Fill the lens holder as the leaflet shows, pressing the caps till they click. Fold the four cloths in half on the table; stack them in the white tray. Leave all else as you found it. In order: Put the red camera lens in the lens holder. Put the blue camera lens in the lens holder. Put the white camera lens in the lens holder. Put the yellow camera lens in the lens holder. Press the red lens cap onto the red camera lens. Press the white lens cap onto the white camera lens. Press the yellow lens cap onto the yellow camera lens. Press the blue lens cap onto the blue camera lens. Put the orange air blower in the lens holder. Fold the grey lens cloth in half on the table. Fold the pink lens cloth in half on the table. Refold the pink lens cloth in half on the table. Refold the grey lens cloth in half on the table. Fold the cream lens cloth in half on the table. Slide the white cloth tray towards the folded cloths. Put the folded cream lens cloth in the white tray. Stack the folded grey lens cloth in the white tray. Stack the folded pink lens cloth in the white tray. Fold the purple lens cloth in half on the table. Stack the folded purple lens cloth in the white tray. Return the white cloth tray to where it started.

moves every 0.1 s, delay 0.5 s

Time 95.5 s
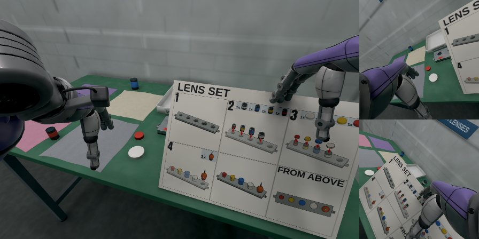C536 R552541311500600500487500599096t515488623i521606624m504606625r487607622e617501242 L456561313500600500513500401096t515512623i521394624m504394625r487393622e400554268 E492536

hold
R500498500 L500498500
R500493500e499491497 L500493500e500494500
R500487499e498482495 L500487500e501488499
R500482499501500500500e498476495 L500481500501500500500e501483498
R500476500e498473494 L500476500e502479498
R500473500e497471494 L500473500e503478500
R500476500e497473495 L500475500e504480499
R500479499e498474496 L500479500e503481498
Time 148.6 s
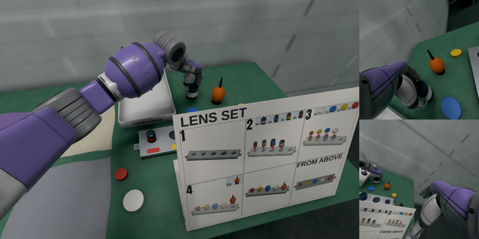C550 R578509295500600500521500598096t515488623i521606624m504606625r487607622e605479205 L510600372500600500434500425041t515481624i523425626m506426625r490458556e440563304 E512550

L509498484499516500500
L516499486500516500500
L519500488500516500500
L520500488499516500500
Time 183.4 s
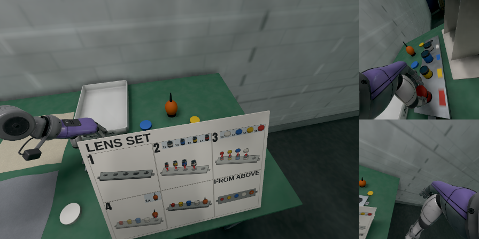C550 R579511301500600500521500598096t515488623i521606624m504606625r487607622e603477209 L428617320500600500425500434029t515478625i524436626m506433625r490458556e373532252 E512550

hold
Lt502476493i498511496r500499500
Lt502474493i498513496m500512496
Lt503471491i498514495m500513495
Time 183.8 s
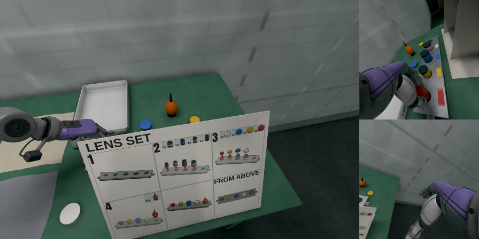C550 R579511301500600500521500598096t515488623i521606624m504606625r487607622e603477209 L428618319500600500425500434028t515478625i524436626m506433625r490458556e374532252 E512550

Lt503470491i498515495m500514495
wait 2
L500503500
L500504500
L500504500
hold
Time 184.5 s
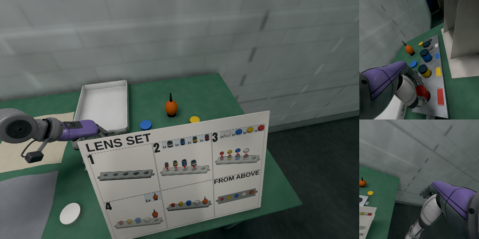C550 R579511301500600500521500598096t515488623i521606624m504606625r487607622e603477209 L428619319500600500425500434028t515478624i524437625m506434625r490457556e374532252 E512550

hold
L499505499
L499507499
hold
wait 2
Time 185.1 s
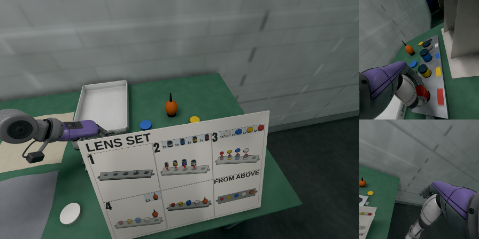C550 R579511301500600500521500598096t515488623i521606624m504606625r487607622e603477209 L428619320500600500425500434027t515478624i524437625m506434625r490457556e374532253 E512550

L500507500
L500509500
hold
Lt503469490i498512496
hold
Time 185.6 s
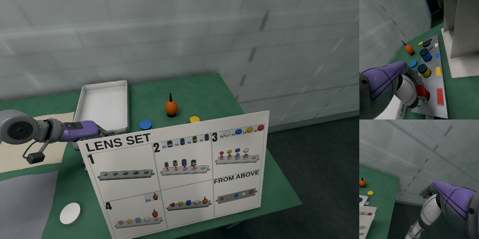C550 R579511301500600500521500598096t515488623i521606624m504606625r487607622e603477209 L428620320500600501425501434027t515478624i524438625m506434625r490457556e374532253 E512550

hold
L499505499
L499503499
L499502500
L499501500
L499500500
L500498500
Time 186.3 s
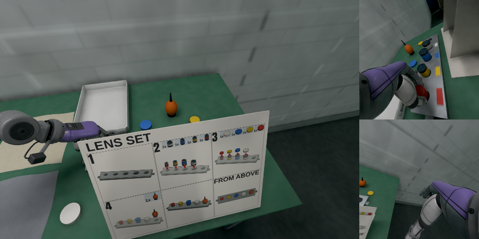C550 R579511301500600500521500598096t515488623i521606624m504606625r487607622e603477209 L429620320500600501425501434027t515478624i524438625m506434625r490457556e374532254 E512550

L500497500
L501497500t502478494i497509497m500511496
Lt501479494
L500499500i498509497
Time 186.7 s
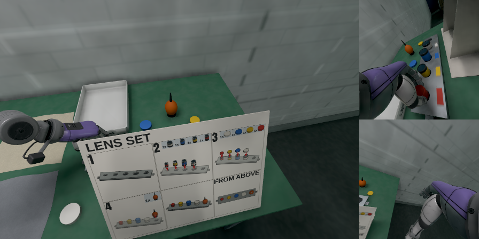C550 R579510301500600500521500598096t515488623i521606624m504606625r487607622e603477209 L428620319500600500425500434027t515478624i525438625m506434625r490457556e374532253 E512550

hold
hold
hold
L500499500
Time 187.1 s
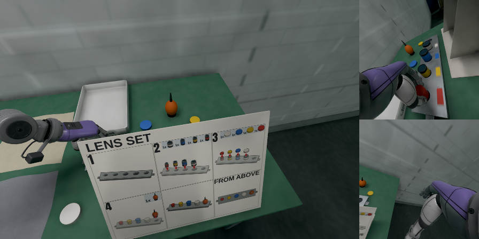C550 R579510301500600500521500598096t515488623i521606624m504606625r487607622e603477209 L429619319500600500424500434027t515478624i524437625m507433626r490457556e374532253 E512550

L500497500
L500496500
L499497500
hold
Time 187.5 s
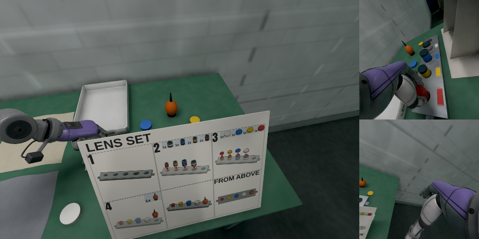C550 R579510301500600500521500598096t515488623i521606624m504606625r487607622e603477209 L428619319500600500425500434027t515478624i524437625m507433626r490457556e374532252 E512550

hold
hold
hold
hold
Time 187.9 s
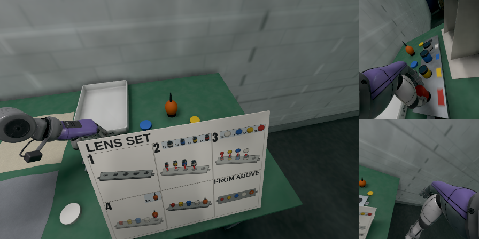C550 R579510301500600500521500598096t515488623i521606624m504606625r487607622e603477209 L428618319500600500425500434027t515478624i524437625m507433626r490457556e373532252 E512550

L500502500
L500504500
L500504500
L500504500
L500504499
L500504499
hold
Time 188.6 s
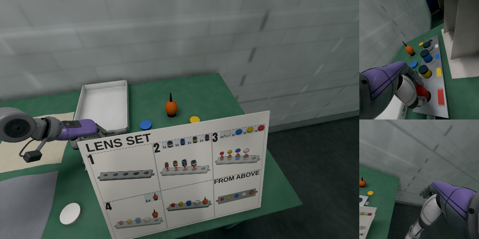C550 R579510301500600500521500598096t515488623i521606624m504606625r487607622e603477209 L428618319500600500424500434027t515478624i524437625m507433626r490457556e374532252 E512550

Lt502477494m499512495
Lt503474493i498511497m499513495
Lt503472492i498512496m499515494
Lt502477494i498510497m499511496
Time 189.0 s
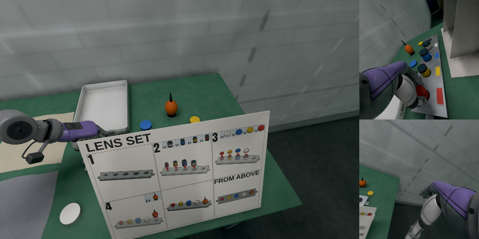C550 R579510301500600500521500598096t515488623i521606624m504606625r487607622e603477209 L428620319500600500425500434027t515478624i524437625m507433626r490457556e374532253 E512550

Lt500492499i499503499m500504499
Lt500501500i500499500m500499500
Lt500501500i500498500m501498500
Lt500501500i500498500m500498500
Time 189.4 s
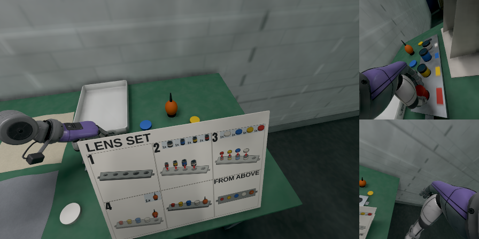C550 R579511301500600500521500598096t515488623i521606624m504606625r487607622e603477209 L428620319500600500425500434027t515478624i524437625m506434625r490457556e374532253 E512550

Lt500502500i500498500m500498500
Lt500505500i500493500m500494500r500501502
Lt500510500i500485500m500489500r500501505
Lt500508500i500486500m500489500r500501505
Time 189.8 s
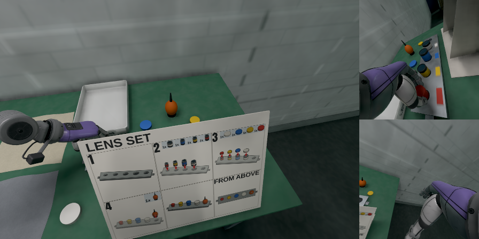C550 R579511301500600500521500598096t515488623i521606624m504606625r487607622e603477209 L428620319500600500425500434031t515480624i524435625m506432626r490457556e374532253 E512550

Lt500503500r500501505
Lr500501505
Lr500501504
L500499500r500501503
L500492501r500501502
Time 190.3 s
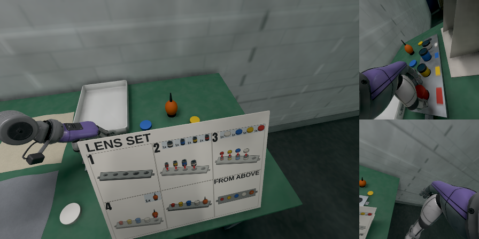C550 R579510301500600500521500598096t515488623i521606624m504606625r487607622e603477209 L428620319500600500425500434051t515488625i524422625m506422626r490458560e374532253 E512550

L500485501
L500481500
L501481500
L501488500
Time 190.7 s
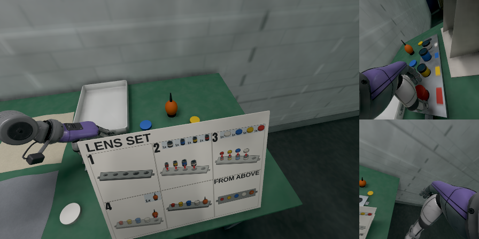C550 R579510301500600500521500598096t515488623i521606624m504606625r487607622e603477209 L428620319500600500424500434054t515488624i524419625m506419626r490459565e374532253 E512550

L500496500
hold
hold
L494500484t500502500i500497500m500497500
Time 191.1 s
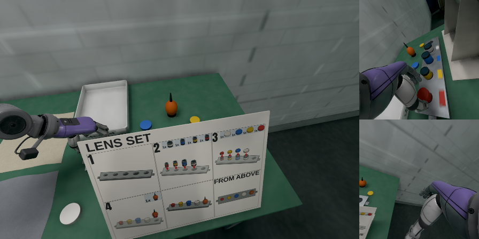C550 R579510301500600500521500598096t515488623i521606624m504606625r487607622e603477209 L428613319500600500425500434054t515488625i524419625m506419626r490460566e373532249 E512550

L487500469t500508500i500491500m500492500
L483501461t500509500i500491500m500491500
L483501461e501499455
L483501461e504500453
L485501462e507499456
